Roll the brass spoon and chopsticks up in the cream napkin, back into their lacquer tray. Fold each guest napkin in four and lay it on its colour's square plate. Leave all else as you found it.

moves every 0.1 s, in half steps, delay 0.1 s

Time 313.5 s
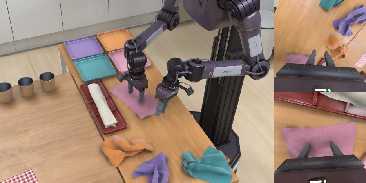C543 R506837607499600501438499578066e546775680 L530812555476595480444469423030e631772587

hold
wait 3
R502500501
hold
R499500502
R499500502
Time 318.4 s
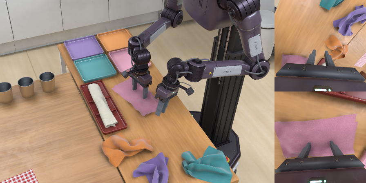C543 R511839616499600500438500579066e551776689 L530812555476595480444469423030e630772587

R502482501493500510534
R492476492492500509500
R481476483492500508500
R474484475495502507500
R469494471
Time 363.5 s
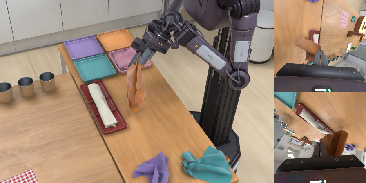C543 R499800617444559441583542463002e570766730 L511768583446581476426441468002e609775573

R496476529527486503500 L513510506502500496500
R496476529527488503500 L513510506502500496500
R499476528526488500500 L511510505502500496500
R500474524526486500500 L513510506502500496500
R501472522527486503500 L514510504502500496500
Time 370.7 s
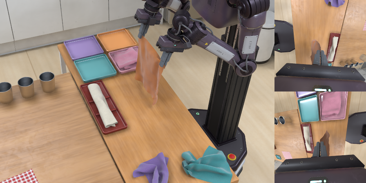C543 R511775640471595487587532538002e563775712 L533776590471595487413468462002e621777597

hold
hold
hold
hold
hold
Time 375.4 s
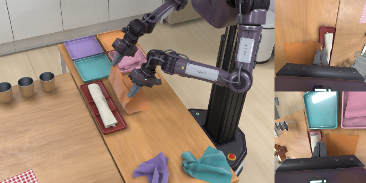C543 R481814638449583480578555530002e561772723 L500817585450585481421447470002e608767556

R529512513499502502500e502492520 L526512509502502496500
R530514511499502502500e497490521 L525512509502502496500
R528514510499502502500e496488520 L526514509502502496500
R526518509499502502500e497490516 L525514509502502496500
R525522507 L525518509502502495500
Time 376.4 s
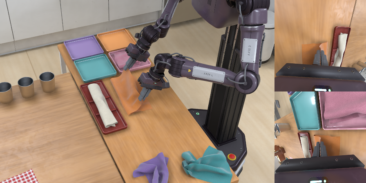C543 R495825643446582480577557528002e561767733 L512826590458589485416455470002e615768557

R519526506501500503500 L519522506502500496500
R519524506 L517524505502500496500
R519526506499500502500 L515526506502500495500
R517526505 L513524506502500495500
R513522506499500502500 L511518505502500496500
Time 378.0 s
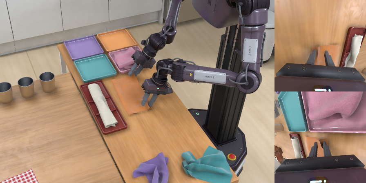C543 R502836645445581480576559527020e563767734 L518836592465593488413462469037e617769560

R511498505 L504496502
R511498505
R509498504
hold
hold
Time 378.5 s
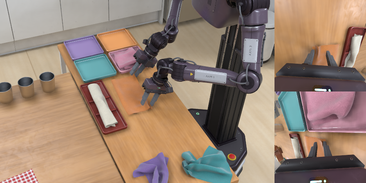C543 R504835646445581480576559527020e564766736 L519835593465593488413462469040e617769560

L502498501
R504498502 L502496501
R515492505 L505484498
R526488509500498500509 L509472495
R525480507505490498500 L512462488496492500500
R516472498513480495519 L513458480492484499500
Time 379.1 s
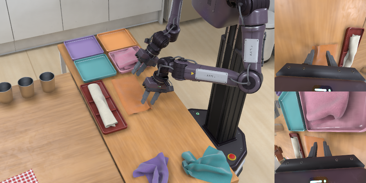C543 R507834647445581480576559528020e564765737 L520832592464593488413462469040e619769560

R507468488516474494500 L513456471490480498500
R504468482517474492520 L513458466493478497500
R500474480516474494500 L513464460496480498500
R498482480515472496505 L512470457501482498503
R498488480515472496500 L515476452504484500500
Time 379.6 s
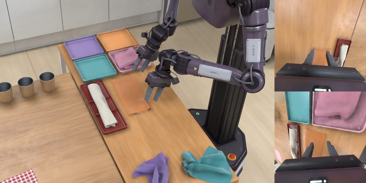C543 R509827644454587480570549552045e560764738 L523821584469592476419462456040e622769562

R496492479515472496505 L517480451506484501500
R495494476515472496500 L517482446506484501500
R495494472515472496506 L515484445504482500495
R493496471515472496500 L515484445504482500500
R494498473515472496505 L515484445506484501500
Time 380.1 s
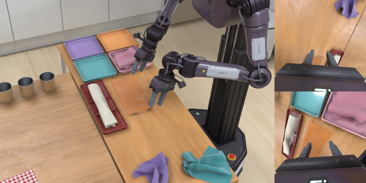C543 R507824637463591482554537575061e561768731 L527815570473594477427465442043e630773574

R496498474514472497500 L514486447506484501505
R495500476514472497500 L514488447504482500500
R493502475514472497500 L511490444505482498500
R494502473512472497500 L509494439508480497500
R496502474511472494500 L508500436509480495500
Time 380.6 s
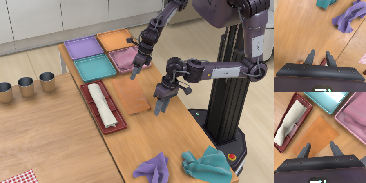C543 R505825630470594486532523592066e561773719 L530812554477595479437469429038e627776588

R495504476511470494505 L512504433509480495500
R495508476511470496500 L514506432511480496500
R497508477511470496500 L515506435511480496500
R498508480511470494500 L513506436509480495500
R495508481510470493497 L511506435509478495500
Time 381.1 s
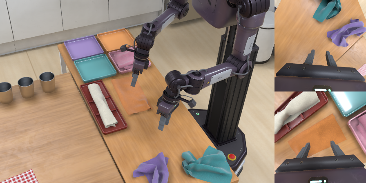C543 R503827623478597490506512599071e561776706 L533814536485598485451480415038e613777594

R497510481510472493500 L509512439510480493500
R498514480510472493500 L507522444510480491500
R495520481511472490507 L502532455511480490500
R494524484510474487500 L500538465511482490500
R497520488507480490500 L500534476510486491500
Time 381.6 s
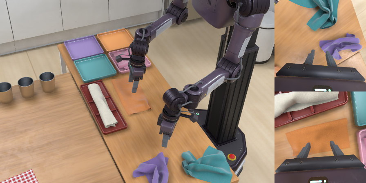C543 R502831617488599495478502598068e558776694 L535819520495600494468492406038e602776585

R501512494503488493500 L500522485507490494500
R502506501502494496500 L502508495
hold
R501498503
L498498504500500500500
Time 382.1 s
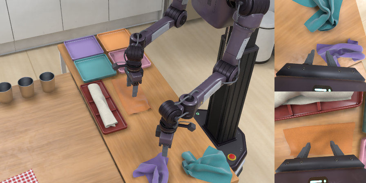C543 R502834615494600498468500595068e556775688 L535825516500600499475499403038e599774580

hold
hold
hold
hold
hold
hold
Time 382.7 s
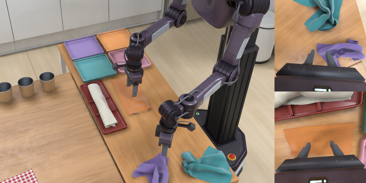C543 R502834615494600498468500595068e556775688 L535825516500600499475499403038e599774579

R500498504 L500498504
hold
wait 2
R500508500
R499516497
R499516497
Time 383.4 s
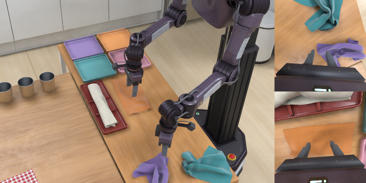C543 R501835615494600498468500595068e556775688 L535825516500600499475499403038e599774580

R500512500
hold
hold
hold
R500502500
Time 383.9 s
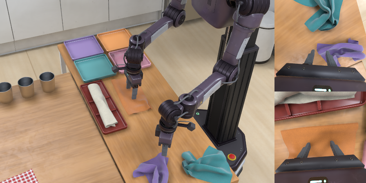C543 R501837615494600498468500595068e554775688 L535825516500600499475499403038e599774580

R500506500
R501506503
R501504503
R501502503500500500491
hold
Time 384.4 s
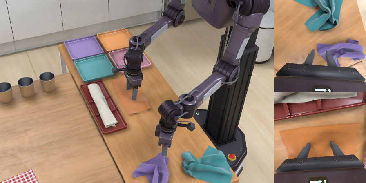C543 R501839614494600498468500595068e554775688 L535825516500600499475499403038e599774580

R499502502
hold
R501504503
hold
R501504503500500500490
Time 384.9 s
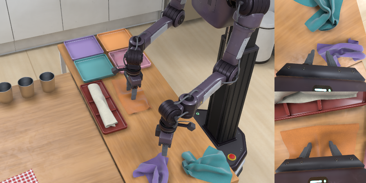C543 R501839614494600498468500595059e553775688 L535825516500600499475499403038e599774580

R501504503500500500490
hold
hold
R503504503498500499493
hold
hold
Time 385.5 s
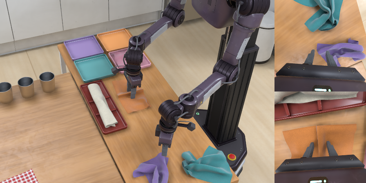C543 R501839614495600498468500595043e553775688 L535825516500600499475499403038e599774580

hold
R503504503500500500490
hold
hold
hold
R501504503500500500493
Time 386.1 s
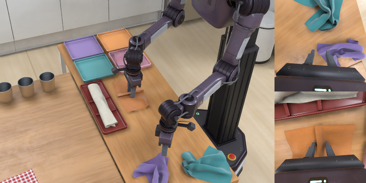C543 R501839614494600498468500595033e553775688 L535825516500600499475499403038e599774580

hold
hold
hold
R503506503500500500491
hold
R503504503
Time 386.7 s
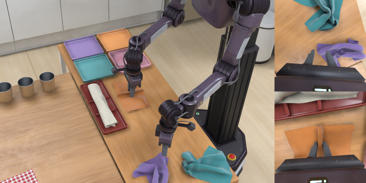C543 R501839614494600498468500595017e553775688 L535825516500600499475499403038e599774580

hold
R503504503498500499491
R503504503498500499491
R503506503500500500495
hold
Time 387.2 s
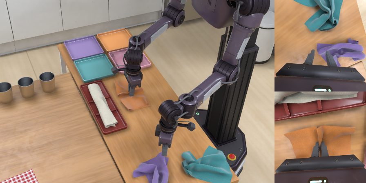C543 R501839614494600497468501595003e554775688 L535825516500600499475499403038e599774580

R503504503
hold
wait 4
R500490504501500503500
R499472506502500505500
R496452509502502510500
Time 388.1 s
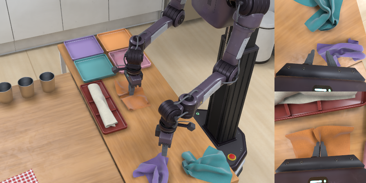C543 R501837615493600498468499595002e554775689 L535825516500600499475499403038e599774580

R494440513503502514500
R495434515506502516500
R497434521508502517500
R493436530510502517500
R495440537510502517500
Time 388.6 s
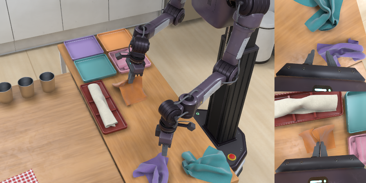C543 R499821619479598503470491595002e554775693 L535825516500600500475499403038e599774580

R494450548511504514500
R495460557514502508500
R496470564516502503500
R499476567515500500500
R496480568513500501500
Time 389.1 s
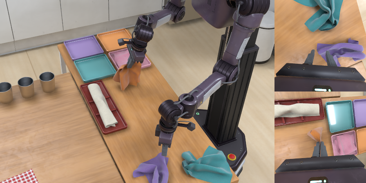C543 R498809633471594515473477593002e555776699 L535825516500600499475499403038e599774580

R494482569514502502500
R496484570515502500500
R497486571513502499500
R497488571511502500500
R496492570507502499500
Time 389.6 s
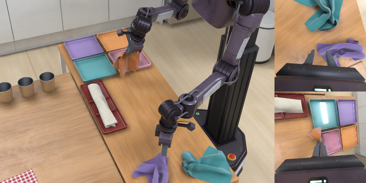C543 R496805652471592527474465590002e561776706 L535825516500600499475499403038e599774580

R493496571506502496500e518498528
R491498570506504496500
R490496568506504496500
R490496568
R491498566503502497500
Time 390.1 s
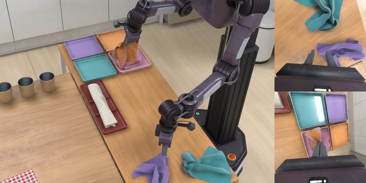C543 R494804670475591532475462589002e567775713 L535825516500600499475499403038e599774580

R490498568504504495500
R490498568506504496500
R492498568506504496500
R492498568505504498500
R492498568503504497500
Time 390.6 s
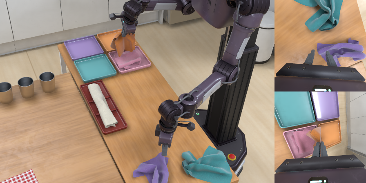C543 R491803689479591537477459588002e573775716 L534825516500600499475499403038e599774580

R491498570504502495500
R491498570504502495500
R487498569505502498500
R482500566
R480500566
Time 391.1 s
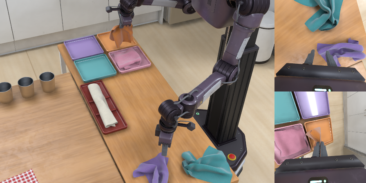C543 R487803708483590540477457587002e576774717 L535825516500600499475499403038e599774580

R479500563
R476502559
R474504559
R474502560
R475500561
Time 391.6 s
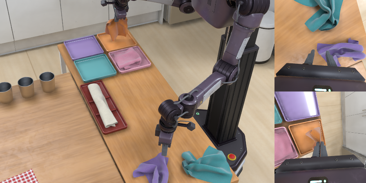C543 R481805725483590540477457587002e574774718 L534825516500600499475499403038e599774580

R475500561
R477500562e466498503
R475500561e462498503
R475500557e463496510
R483498545e468496512
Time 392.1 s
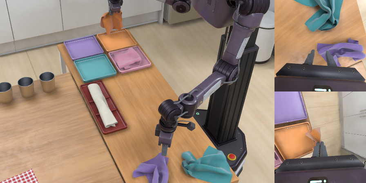C543 R473805742483590540477457587002e567774719 L534825516500600499475499403038e599774579

R489496530e474494508
R495498515e486496507
R500498504
hold
hold
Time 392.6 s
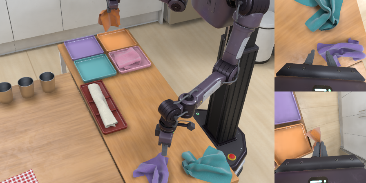C543 R470805747483590540477457587002e562773720 L534825516500600499475499403038e599774580

hold
hold
R503498499
R503498497
hold
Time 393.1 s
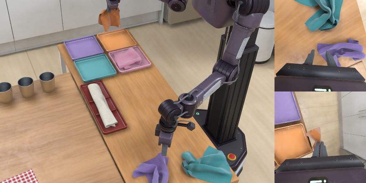C543 R471805747483590540477457587002e562773720 L534825516500600499475499403038e599774580

hold
hold
R502504505
R500512509
R500522509
R501526503502498501500
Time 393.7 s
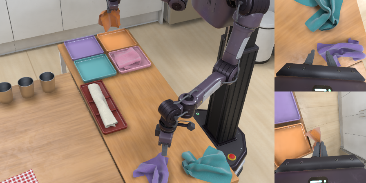C543 R470807748483590540477457587002e563772722 L534825516500600499475499403038e599774580

R507522490504496500500
R512516477504496500500
R515512470504496500500
R515512470504496500500
R513510471504496502500
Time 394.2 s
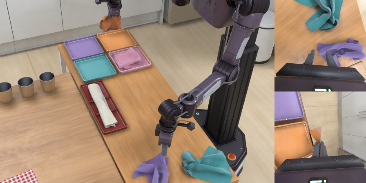C543 R473813744482588543474453585002e566770729 L534825516500600499475499403038e599774580

R515512471502496501500
R515514471504498500500
R512514473506498501500
R511516474
R514518473504498502500
